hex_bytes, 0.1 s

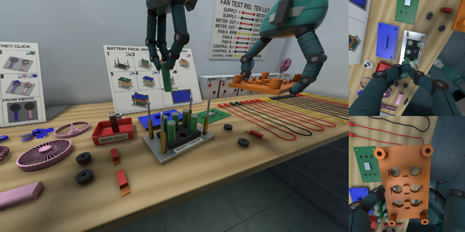R 213 42 271, 0 100 0, 56 0 -83, 85, tips 0 -52 146, 12 50 147, -12 50 147. L -16 0 279, -1 100 1, 66 1 -75, 1, tips 0 10 144, 12 0 143, -12 -16 147. Head -6 25. Camera 201, 0 42 91, 100 0 0

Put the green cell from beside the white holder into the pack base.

80080080080080080070280080080080080080080080080083D88F81D8007F3867FFF800800800800800800800800800800800
